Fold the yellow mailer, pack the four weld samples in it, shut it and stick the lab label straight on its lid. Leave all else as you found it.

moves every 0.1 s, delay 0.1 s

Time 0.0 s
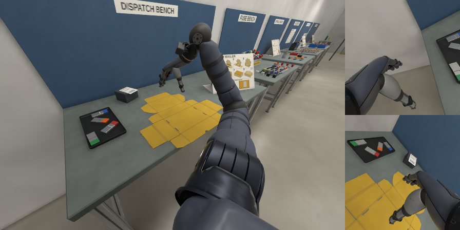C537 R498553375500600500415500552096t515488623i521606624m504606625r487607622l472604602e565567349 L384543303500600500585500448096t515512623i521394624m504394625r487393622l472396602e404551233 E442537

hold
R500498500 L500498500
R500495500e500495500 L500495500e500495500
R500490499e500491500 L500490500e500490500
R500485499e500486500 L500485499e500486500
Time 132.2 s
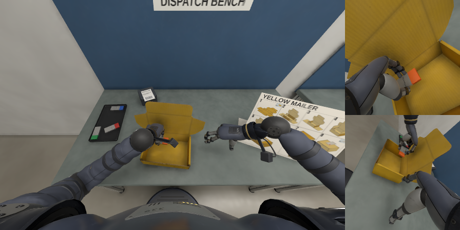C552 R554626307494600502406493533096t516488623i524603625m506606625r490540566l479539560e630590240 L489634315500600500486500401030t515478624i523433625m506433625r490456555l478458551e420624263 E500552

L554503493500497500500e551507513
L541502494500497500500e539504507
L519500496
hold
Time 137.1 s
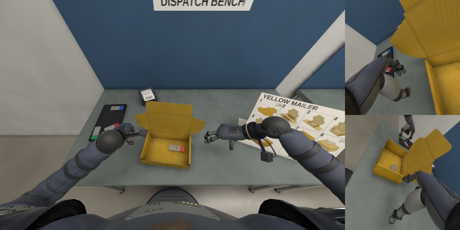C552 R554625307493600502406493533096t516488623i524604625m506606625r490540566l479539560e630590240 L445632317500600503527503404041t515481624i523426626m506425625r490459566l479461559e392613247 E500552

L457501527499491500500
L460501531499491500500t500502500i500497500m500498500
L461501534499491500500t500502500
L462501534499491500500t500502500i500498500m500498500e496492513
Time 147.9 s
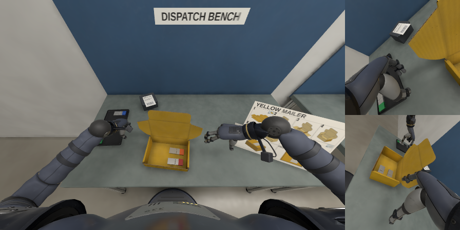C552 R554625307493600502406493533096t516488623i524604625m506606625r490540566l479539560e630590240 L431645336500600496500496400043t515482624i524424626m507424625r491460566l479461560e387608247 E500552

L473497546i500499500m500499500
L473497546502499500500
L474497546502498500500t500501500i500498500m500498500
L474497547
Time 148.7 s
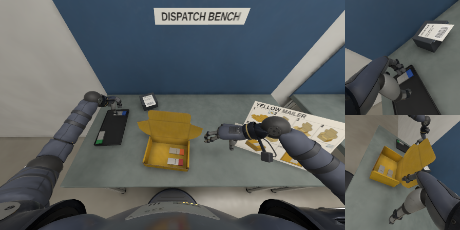C552 R554625307493600502406493533096t516488623i524604625m506606625r490540566l479539560e630590240 L406643377501600499504499400048t515485624i524422626m507422625r491460566l479461560e395602275 E500552

L468500537501499501500
L479500521
L493500506
hold
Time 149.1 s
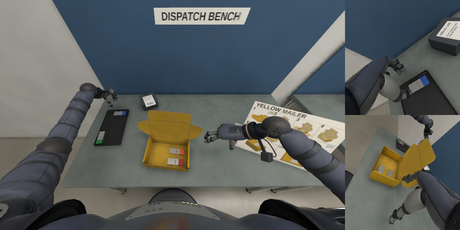C552 R554625306493600502406493533096t516488623i524604625m506606625r490540566l479539560e630590239 L396642387500600500504500400048t515485624i524422626m507422625r491460566l479461560e398597284 E500552

hold
L500501500
R500505500e500505500 L500506501e498504499
R500513500e500514500 L500514500e498513499
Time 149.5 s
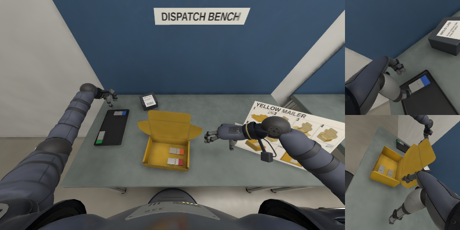C552 R554625307493600502406493533096t516488623i524604625m506606625r490540566l479539560e630590240 L397643387500600500504500400048t515485624i524422626m507422625r491460566l479461560e398597284 E500552

R500520500e500521500 L500520500e500521499
R500524500e499523500 L500523500e501523500
R500524500e499522500 L500524500e501522499
R500520500e500520500 L500521500e500520499
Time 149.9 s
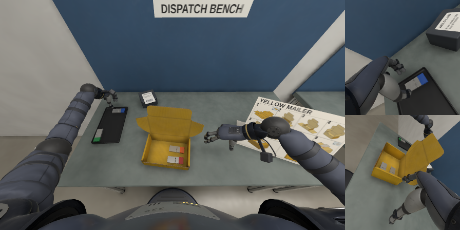C552 R554626306493600502406493533096t516488623i524604625m506606625r490540566l479539560e630591239 L396643387500600500504500400048t515485624i524422626m507422625r491460566l479461560e398597284 E500552

R500514500e501516501 L500514500e499517500
hold
hold
hold
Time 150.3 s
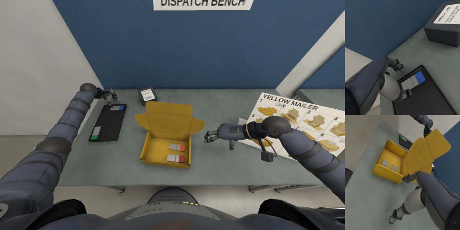C552 R554625307493600502406493533096t516488623i524604625m506606625r490540566l479539560e630590239 L396642387500600500504500400048t515485624i524422626m507422625r491460566l479461560e398597284 E500552

hold
hold
L503518500500499500500t500498500i500501500
L505534500500498500500t501491499i500504499m499504499r500500499l500499499
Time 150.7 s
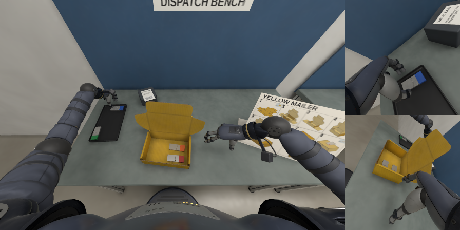C552 R554625307493600502406493533096t516488623i524604625m506606625r490540566l479539560e630590240 L397645388500600500505500400048t515485624i524422626m507422625r491460566l479461560e399597284 E500552

L504534500t500497500i500502500m500503500r499500500
L501524500t501491499i499505499m500505499r500500499l500500499
L500515497t500503500i500500501m500500501r500500501l500500501
L501508494i500499500
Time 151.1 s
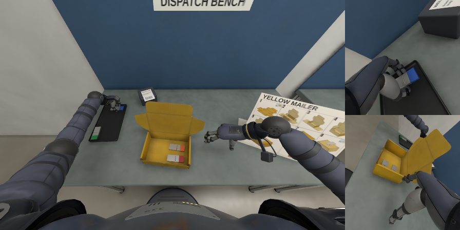C552 R554625306493600502406493533096t516488623i524604625m506606625r490540566l479539560e630590239 L398657387500600500506500400036t516477624i523426625m506426624r490460565l479461559e402600284 E500552

L500504495m500498501
hold
hold
Lt500497501i500504500m500504500
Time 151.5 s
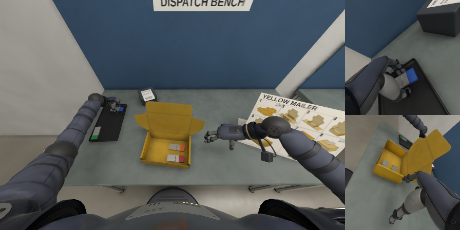C552 R554625307493600502406493533096t516488623i524604625m506606625r490540566l479539560e630590240 L398657386500600501506501400043t515482624i524424625m506424625r490460566l479461560e401601283 E500552

Lt500496500m500505500
Lt500495500i500504500m500505500
L500503500t500495500i500504500m500505500
Li500504500m500505500
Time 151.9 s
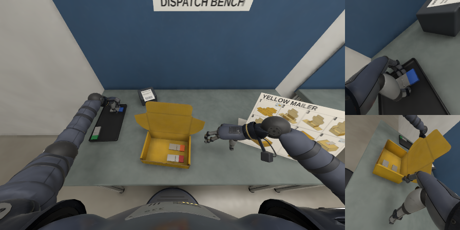C552 R554625307493600502406493533096t516488623i524604625m506606625r490540566l479539560e630590240 L398657386500600500506500400036t515479624i524429625m506429625r490460566l479461560e401601283 E500552

Lt500496500i500504500m500505500
Lt499500500i500504500m500499500
Lt500488498i499504499m500505498r500500499l500500499
Lt502476494i499509498m499510496r500500497l500500497
Lt503467489i498513496m499515494
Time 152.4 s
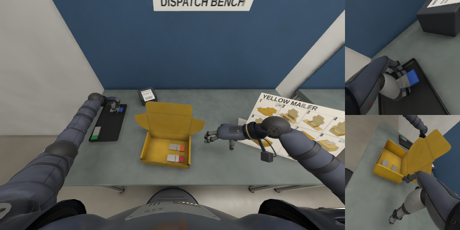C552 R554625307493600502406493533096t516488623i524604625m506606625r490540566l479539560e630590240 L398657386500600500506500400032t515479624i523432625m506431625r490460566l479461560e401601283 E500552

Lr500500497l501500497
Lt503468489i498515495m500516494r500500497l501499498
Lt503469490r500500497l501499498
L499500500r500500497l500500498
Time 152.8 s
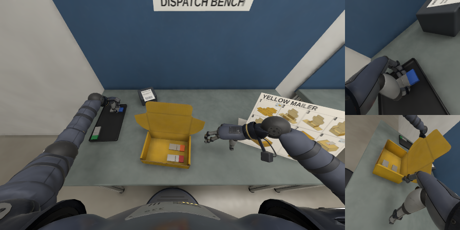C552 R554625307493600502406493533096t516488623i524604625m506606625r490540566l479539560e630590240 L398657386500600500506500400030t515477624i523432625m507432625r490460562l479460556e401601283 E500552

L500484499
L501467497501502500500i499515496r500500497l500500498
L504463488501507500500
L510471477500513500500l500499498
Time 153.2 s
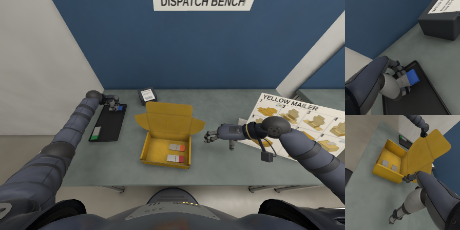C552 R554625306493600502406493533096t516488623i524604625m506606625r490540566l479539560e630590239 L398650385500600500505500400030t515477624i523432625m507432625r491460559l479460554e399600281 E500552

L513482471500517500500r499499498l500499498
L514490469499518499500
L514494469499519499500
L514495469500519500500r500498499l500499499
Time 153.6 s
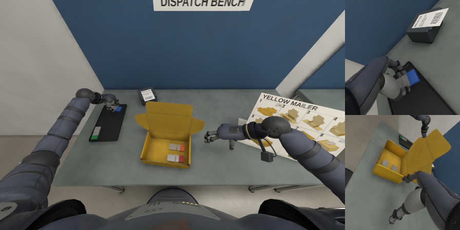C552 R554625307493600502406493533096t516488623i524604625m506606625r490540566l479539560e630590240 L404641372500600500479500402030t515477624i524432625m507432625r490459556l478459551e389600269 E500552

L514495469500519500500
L515494469499519499500
L514494469499519499500
L514494469499519500500
